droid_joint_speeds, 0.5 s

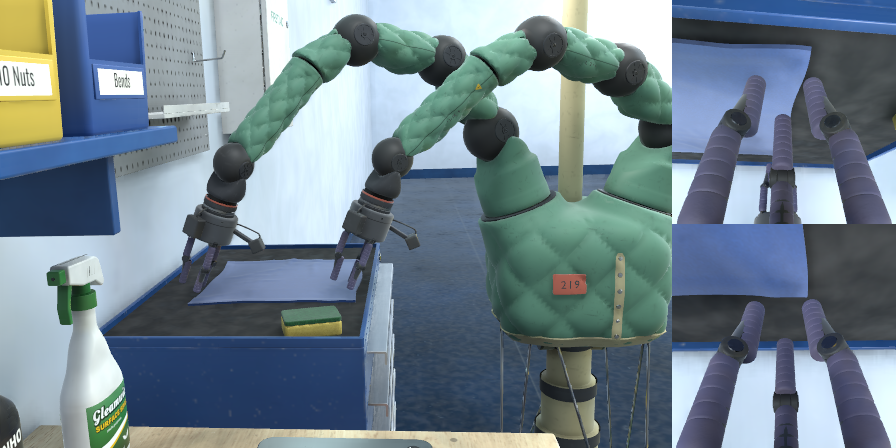R joints 63 16 31 71 -38 28 23, 275 -778 45, 1 -37 -93, 85 50 -19, 33. L joints -67 69 12 69 0 28 9, 263 -484 45, 1 -38 -93, 85 50 -19, 33. Torso joints 347. Camera 1480 -367 388, -98 -11 -19, -10 99 -4

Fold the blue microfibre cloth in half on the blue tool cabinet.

[0.02, 0.08, -0.01, -0.06, 0.00, -0.02, -0.01, 0.68, -0.01, 0.13, -0.03, -0.13, 0.00, 0.03, 0.01, 0.68, 0.000]
